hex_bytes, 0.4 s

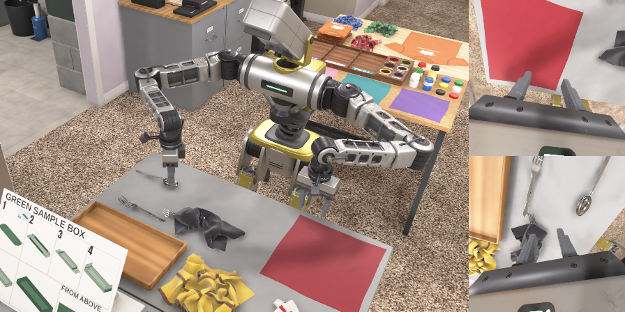R -156 990 1224, 0 100 0, -7 0 100, 40. L 277 951 1046, 0 100 0, -86 -1 50, 60. Base. Camera 1952, 3 59 80, 100 -5 0

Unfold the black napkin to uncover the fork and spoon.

8007F88008008007F1A2A84D8758368008007D56CC800800800
